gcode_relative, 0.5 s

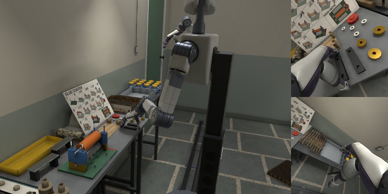R 340 -423 515, 0 0 -100, 100 0 0, 96, tips 15 -12 123, 21 106 124, 4 106 125, -13 107 122, -28 104 102. L 428 80 14, 2 0 -100, -100 -9 -2, 96, tips 15 12 123, 22 -106 124, 4 -106 125, -13 -107 122, -28 -104 102. Base. Camera -241 1412 701, 37 -88 -30, -91 -40 4

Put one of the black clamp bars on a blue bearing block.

T2 G91 G1 X-0.9 Y-0.3 Z-1.3
T2 M100 (middle) 0.9 0.5 -0.2
